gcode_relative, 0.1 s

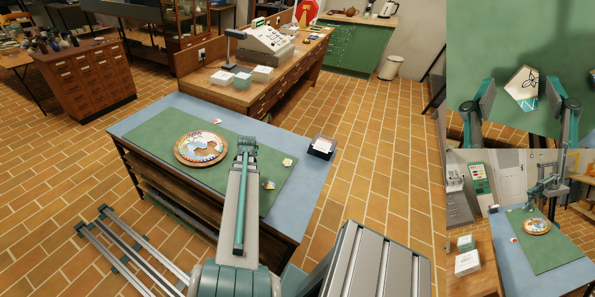R 284 -442 838, 0 0 -100, -89 -46 0, 62. Base. Camera 4 103 1601, 43 -60 -68, -81 -59 0

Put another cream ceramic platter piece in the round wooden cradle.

G91 G1 X-0.3 Y-0.3 Z-1.3 A0.0 B0.0 C0.0 S53.5
